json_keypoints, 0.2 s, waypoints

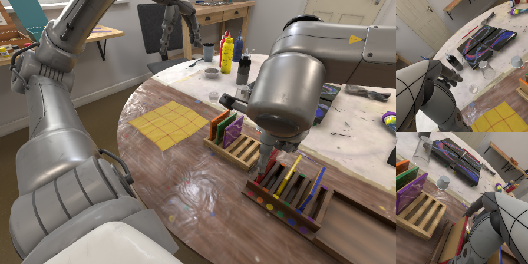R 427 164 94, 0 0 -100, 100 5 0, 58, tips 11 1 134, 17 102 136, 7 48 68, -11 46 60. L 445 507 263, 0 0 -100, -100 0 0, 104, tips 9 10 133, 25 -112 135, 7 -113 135, -11 -113 131. Base. Head 48 40. Camera 110 66 413, 51 56 -65, 74 -67 0
{"right": {"points": [427.3, 163.6, 214.4, 388.7, 161.8, 94.4, 466.1, 165.5, 94.4], "thumb": [10.6, 1.4, 133.8], "index": [16.7, 101.9, 135.8], "middle": [6.7, 48.5, 67.9], "ring": [-10.7, 46.2, 60.1]}, "left": {"points": [444.8, 507.4, 382.5, 382.7, 507.2, 262.7, 506.4, 507.2, 262.4], "thumb": [8.8, 9.9, 133.1], "index": [24.9, -112.5, 134.8], "middle": [6.5, -112.6, 135.3], "ring": [-11.4, -113.2, 131.3]}, "base": [0.0, 0.0, 0.000], "head": [0.839, 0.706]}

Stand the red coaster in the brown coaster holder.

{"right": {"points": [426.3, 163.7, 211.4, 395.1, 162.3, 91.4, 457.6, 165.3, 91.5], "thumb": [12.6, 20.4, 134.7], "index": [17.1, 84.3, 137.4], "middle": [6.7, 48.0, 68.3], "ring": [-10.6, 45.4, 60.7]}, "left": {"points": [444.7, 507.3, 382.6, 382.6, 507.1, 262.7, 506.3, 507.1, 262.5]}}
